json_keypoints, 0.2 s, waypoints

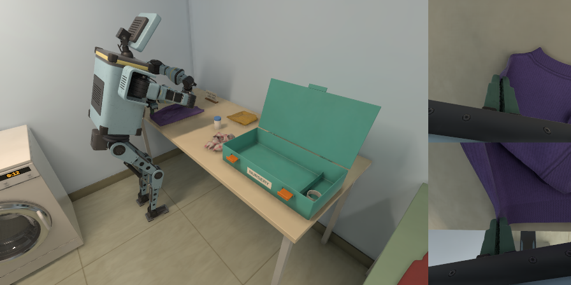R 213 105 849, -1 36 -93, 0 -93 -36, 3. L 548 106 858, 12 37 -92, 5 -93 -36, 4. Base. Camera -323 -1409 1547, 50 67 -55, 79 -61 -2
{"right": {"points": [213.5, 61.7, 961.0, 212.8, 115.8, 853.3, 212.9, 94.2, 844.9]}, "left": {"points": [534.0, 61.7, 968.6, 548.6, 94.9, 853.6, 547.6, 116.8, 862.2]}, "base": [0.0, 0.0, 0.000]}

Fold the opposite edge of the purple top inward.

{"right": {"points": [213.1, 44.1, 951.9, 212.1, 106.9, 849.1, 212.1, 89.0, 840.2]}, "left": {"points": [531.0, 40.0, 958.8, 548.8, 85.9, 848.8, 547.4, 103.7, 857.9]}}
